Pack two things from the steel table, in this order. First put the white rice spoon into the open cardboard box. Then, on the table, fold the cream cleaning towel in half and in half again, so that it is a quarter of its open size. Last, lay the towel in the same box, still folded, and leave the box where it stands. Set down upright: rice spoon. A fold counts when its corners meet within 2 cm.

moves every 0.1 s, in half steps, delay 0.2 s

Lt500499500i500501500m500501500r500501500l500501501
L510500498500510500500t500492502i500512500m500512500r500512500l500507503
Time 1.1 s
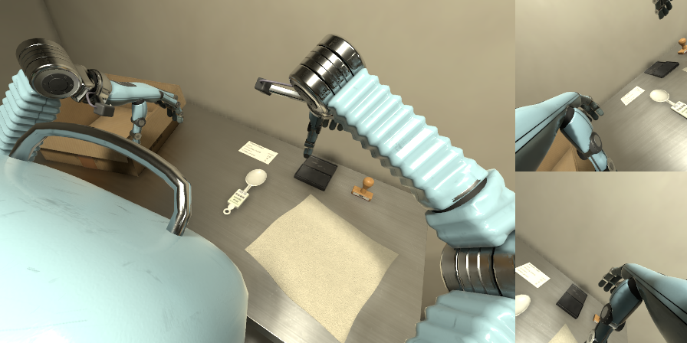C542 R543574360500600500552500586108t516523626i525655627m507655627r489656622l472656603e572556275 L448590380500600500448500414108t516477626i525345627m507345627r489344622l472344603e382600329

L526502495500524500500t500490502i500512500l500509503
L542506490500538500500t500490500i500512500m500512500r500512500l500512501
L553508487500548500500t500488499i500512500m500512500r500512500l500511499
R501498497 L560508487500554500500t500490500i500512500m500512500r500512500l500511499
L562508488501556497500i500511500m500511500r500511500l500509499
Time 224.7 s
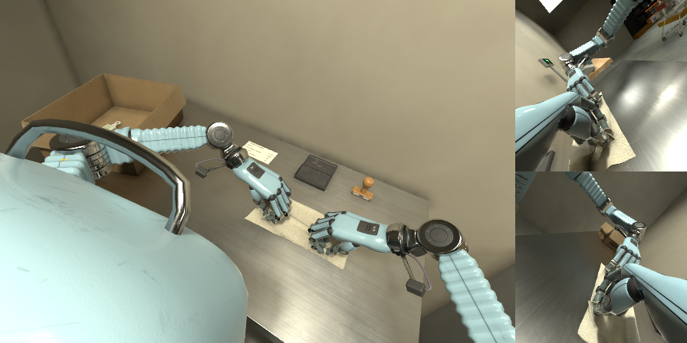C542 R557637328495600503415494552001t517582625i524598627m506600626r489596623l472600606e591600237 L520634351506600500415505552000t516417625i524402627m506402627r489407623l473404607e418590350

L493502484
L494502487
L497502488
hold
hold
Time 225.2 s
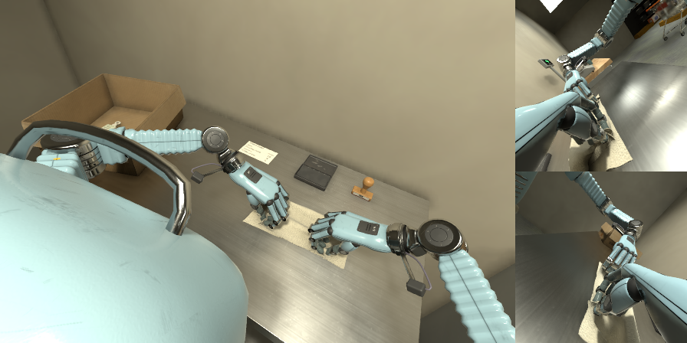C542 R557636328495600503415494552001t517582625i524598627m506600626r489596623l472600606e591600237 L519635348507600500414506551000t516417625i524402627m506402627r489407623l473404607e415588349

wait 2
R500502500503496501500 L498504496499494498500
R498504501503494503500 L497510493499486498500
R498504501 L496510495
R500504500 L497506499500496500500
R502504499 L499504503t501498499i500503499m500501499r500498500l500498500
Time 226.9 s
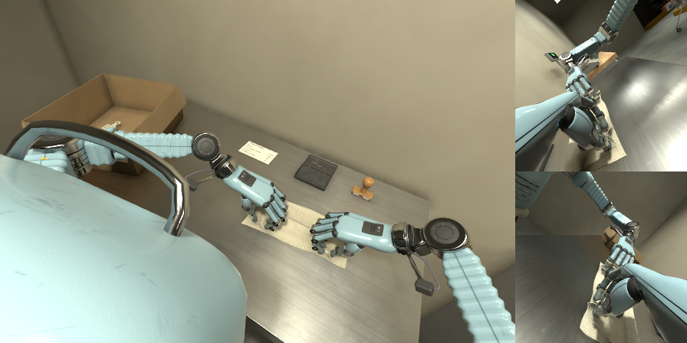C542 R559636327494600503412494546014t517578626i525608628m506608627r489608623l472611606e590601239 L516636347506600501409505542024t517430627i525389627m506391627r489390623l473388606e409587347

R507504497499496498500t501499499i500502500m500502500 L494500501501496502500t501501499i500497500m500496500r500496500l500496500
R507502497499496498500t501492501i500504500m500504500r500504500l500504500 L495500502500496500500t500507502i500495500m500496500r500496500l500496500
R505502498t501496501m500503500r500503500 L495500502500496500500t499504502
R505502498499498498500t500494501i500505500m500504500r500504500l500504500 L496500502501498502500t498505503i500495500m500497500r500497500l500497500
Rt500497500r500503500 L496500500t499503501
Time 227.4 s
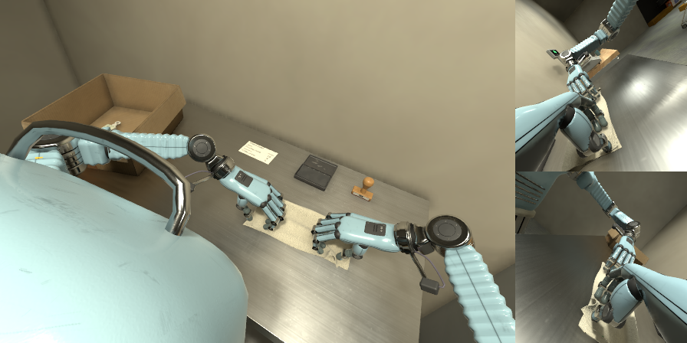C542 R561637326496600503410495543031t518568624i525616627m506615627r488615623l472618607e590600240 L514637348505600501408505538035t518436624i525384627m506385627r489384623l472381606e407586347

Lt500497498i500498501
Lt501495496i500501500m500499500r500499500
R502502499 L500502500t500498499m500501500r500503500l500503500
R502502499t499499501 Lt499500500i500507500m500505500r500509500l500509500
Lt499501501i500508500m500506500r500509500l500509500
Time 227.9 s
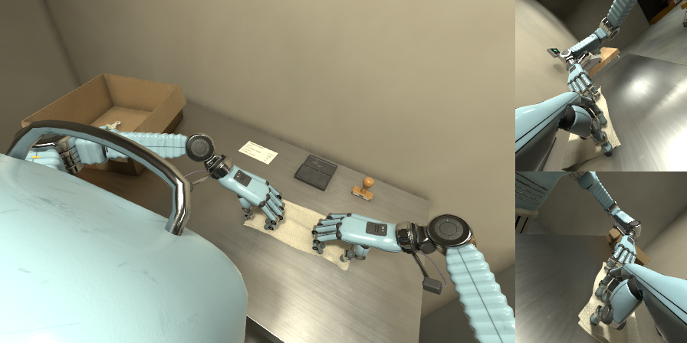C542 R562637326496600502409496542039t518563624i525620627m506618627r488619623l472622607e590600240 L513637348505600502407504537038t517434627i525379627m506382627r489381623l472378606e406585346

Ri499500500 Li500506500m500505500r500506500l500506500
Rt499499500i499499501 Li500503500m500503500r500504500l500503500
Lt500499499i500503500m500504500r500505500l500504500
Ll500504500
Ri500499500 Li500503500
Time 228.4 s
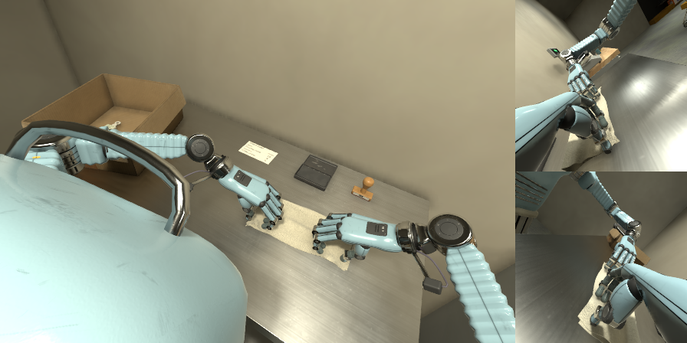C542 R562637326497600502409496542040t517563625i524620627m506618627r488619623l472622607e590600240 L514637348505600502407504537029t516433627i525386627m506388627r489391623l472388606e406586346

Lm500501500
Ri500498500
hold
hold
Ri501498500
hold
Lt500501500
Li500501500
hold
Rt500499500
Ri499498500
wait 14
Rt501499500
hold
hold
R502498499 L500498500
R502482499i500498500 L500480500
R498462501t500502500i500495500m500498500r500498500l500498500e505476502 L503460503
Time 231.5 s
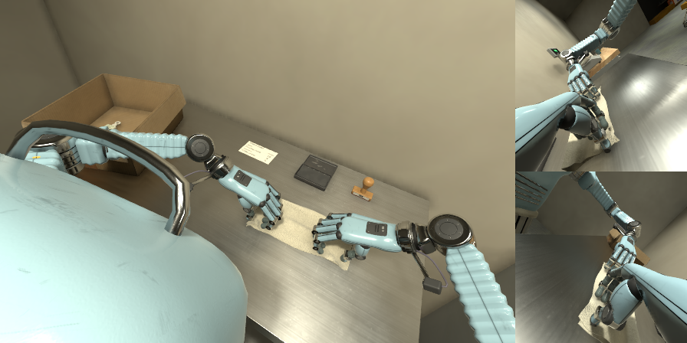C542 R562637326496600502409496542040t517562624i525619627m506618627r488619623l472622607e590600240 L514637348505600502407504537026t516432626i525388627m506391627r489395623l472392606e406586346

R488456503t499500502i500498500 L523456514499502503500t500502500i500499500m500498500r500497500l500497500
R479466507499502498500t499501503 L546462530497504503500t500505501i500497500m500495500r500492500l500492500e562488521
R471480513498502496500t499500503i500501500 L568476546496504506500t500506501i500495500m500493500r500489500l500489500
R463490514t500500499 L581484554496504506500
R454496520499500498500 L586494543496504506500m500497500
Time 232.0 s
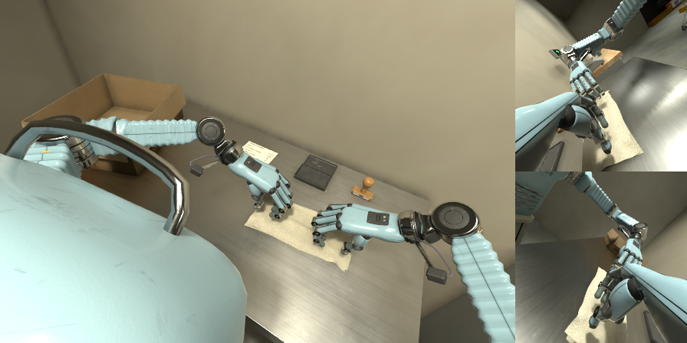C542 R559629327498600502410497543038t516561629i525615627m506617627r488618623l472620607e591595241 L520628353503600500408502539031t516435627i525387627m506388627r489389623l472386607e413583349

R450500524499500498500t500500499 L587500525499504503500
R447506528 L581510501503504501500
R447510528500500500500 L571516482506502499500e564504496
R454508525 L555516476505500498500e540500496
R464506518 L541512480
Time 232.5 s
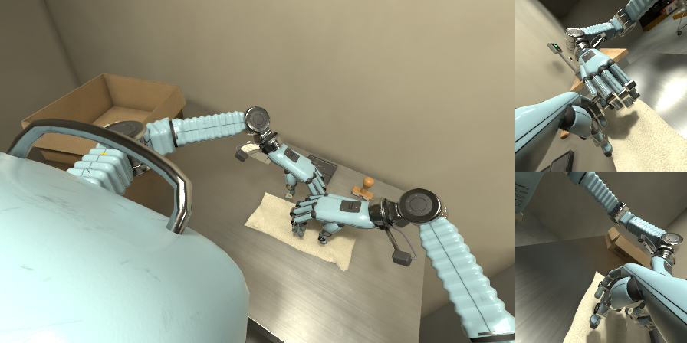C542 R545629334500600500410500543038t516562627i525616627m506617627r488618623l472620607e588596249 L545628359498600498410499544037t516438627i525384627m506384627r489383623l472381606e445585351

R481502511 L523506488503500497500
R495502502 L507502495
hold
hold
R500502500 L499502498
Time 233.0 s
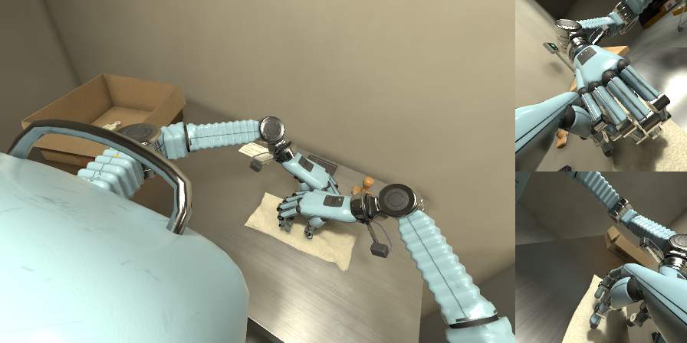C542 R540630337500600500410500543038t516562627i525616627m506617627r488618623l472620607e587597252 L550630356500600500410500544037t516438627i525384627m506384627r489383623l472381606e449585351

R497516499501500502500 L497514499
R497530499502502504500 L496526500499500498500
R497534499 L497524499
R497528499 L499514498499502498500
hold
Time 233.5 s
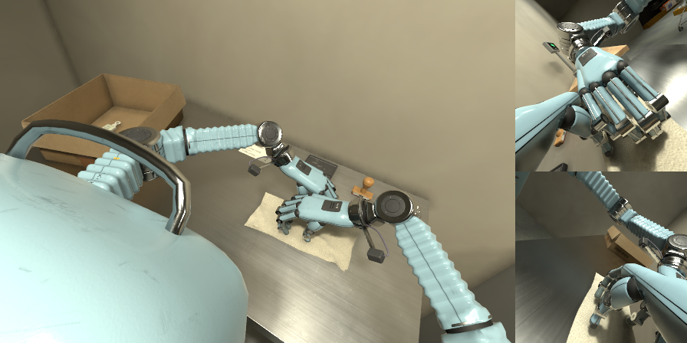C542 R539635337498600501410498544038t516562627i525616627m506617627r488618623l472620607e587600252 L550634356501600500410501544037t516438627i525384627m506384627r489383623l472381606e448587351

hold
R500506500 L500502500
L500504500
R502508499t500501500i500501500 L500504500
L499504503
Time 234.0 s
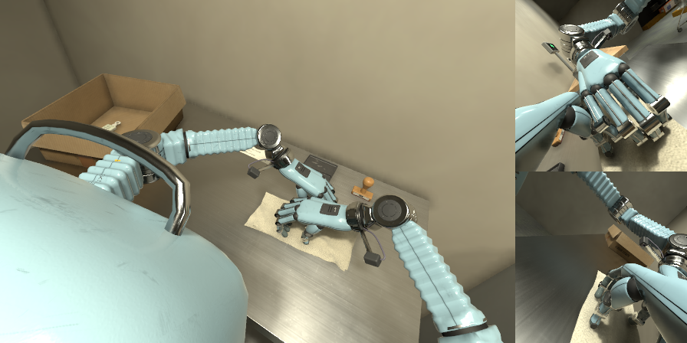C542 R539637337498600501410498544038t516561627i525616627m506617627r488618623l472620607e587601251 L550635355501600499410501544037t516438627i525384627m506384627r489383623l472381606e448589351

L500504500
R500508500r500496500l500496500 L500506500r500504500l500504500
Rt500503500i500498500m500499500r500494500l500494500 Lt500497500i500502500m500501500r500506500l500506500
Rt500506500i500496500m500498500 L501504502t500494500i500504500m500502500
Rt500508499i500495499m500497499r500497500 Lt500492499i499505499m500503499
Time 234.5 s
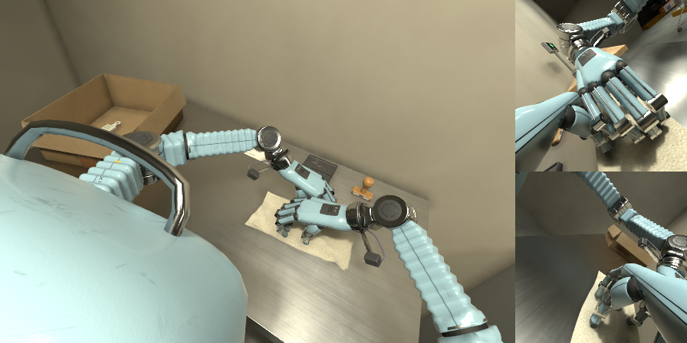C542 R539637337498600501410498544038t516562627i525616627m506617627r488615623l472618607e587601251 L550636355501600499410501544037t516438627i525384627m506384627r489386623l472383606e448590350

Rt500507499i500495499m500497499r500498500l500498500 L500504500t500493499i499505500m500503500r500502500l500502500
R499508498t500507499i500494500m500495500r500495500l500495500 Lt500495499i500505500m500505500r500505500l500505500
R499508498t500503499i500496500r500495500 L500504500t500498499
Ri500498501r500496500l501496500 Lr500504500l500504500
Rm500498500r500497500l501497500 L498506501r500503500
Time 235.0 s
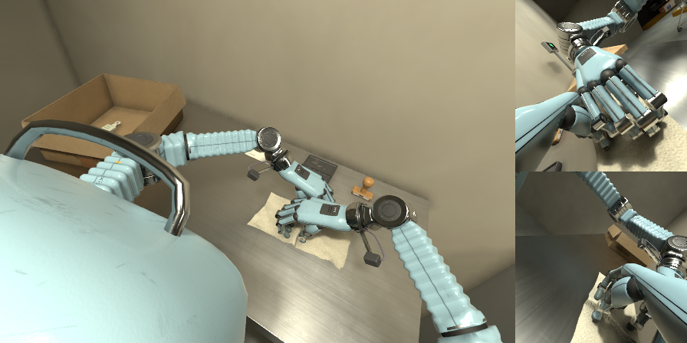C542 R539637337498600501410498544022t516571626i525609626m506611627r489609623l472611607e587602251 L550637356501600499410502544022t516428626i524391627m506389627r489392623l472390606e448590350

R502508499t500499501m500499500 Lt500501500
Ri500501501 L498506501i500499501
R500510500 L500508500t500502500m500501500l500501500
R500512500t500498500r500499500 Lt500499501i500504500m500505500r500504500l500505500
R500512500r500501500l500501500 Lt500501501i500502500m500503500r500501500l500502500
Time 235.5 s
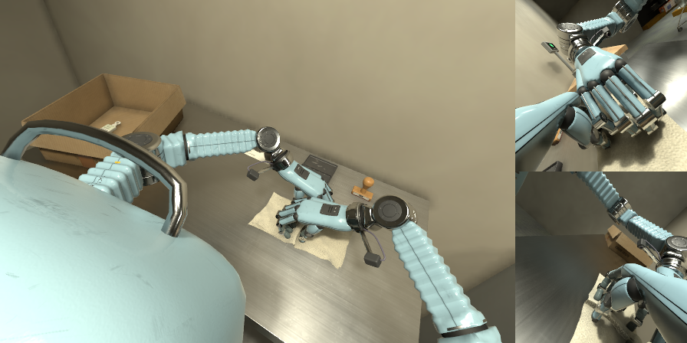C542 R539637337498600502410498544020t516572627i525609627m506609627r489605623l473607607e587602251 L550637356502600500410502544020t516428626i525392627m506391627r489396623l472393606e448590350

R500510500t500494501i500502500m500502500r500505500l500505500 Lt500505500i500498500m500499500r500495500l500495500
R502510499t501496500i500503500r500507500l500507500 Lt500504499i500494500m500495500r500490500l501490500
Rt501496499m500502500r500506500 Lt500505499l501491500
R502508499t501497498i500502500 L499508503t500503499
Rt501500497 Lt501500498i500498500
